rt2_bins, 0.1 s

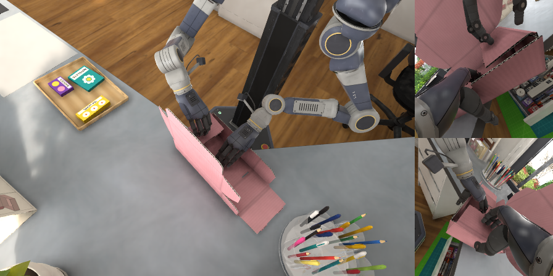R 413 4 838, 2 11 -99, 12 99 11, 52, tips 15 14 124, 21 81 125, 4 82 125, -13 79 122, -28 82 109. L 382 132 750, 27 -2 -96, -96 8 -27, 96, tips 15 13 123, 21 -106 124, 4 -105 125, -12 -106 121, -28 -103 103. Base. Camera 807 282 1554, -45 -26 -86, -65 75 11

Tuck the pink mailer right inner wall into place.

0 128 128 128 127 129 128 125 128 128 128 128 128 128 127 127 128 128 128 128 128 128 128 128 128 128 128 128 128 31 128 128 128 128 128 128 128 128 128 128 128 128 128 128 128 128 128 128
